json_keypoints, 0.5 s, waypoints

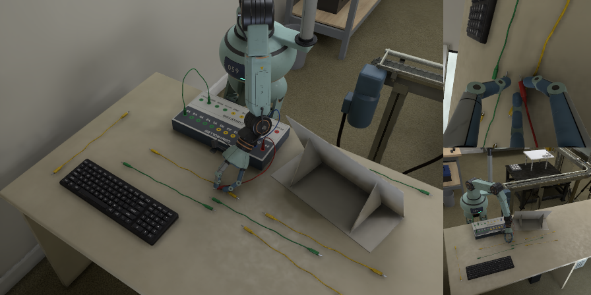R 580 239 25, 67 -16 -73, -71 16 -69, 26, tips 0 -21 146, 18 11 146, -18 11 146. Base. Camera 1336 759 1147, -58 -39 -71, -56 83 0
{"arm": {"points": [499.5, 257.4, 112.3, 596.1, 235.1, 41.0, 563.7, 242.5, 9.5], "thumb": [0.0, -20.7, 146.3], "index": [18.0, 10.7, 146.5], "middle": [-18.2, 10.8, 146.4]}, "base": [0.0, 0.0, 0.000]}

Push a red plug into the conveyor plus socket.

{"arm": {"points": [501.3, 256.6, 91.4, 598.1, 234.6, 20.2, 565.8, 241.9, -11.3], "index": [18.5, 10.9, 146.9], "middle": [-17.2, 10.8, 146.8]}, "base": [0.0, -0.1, 0.000]}
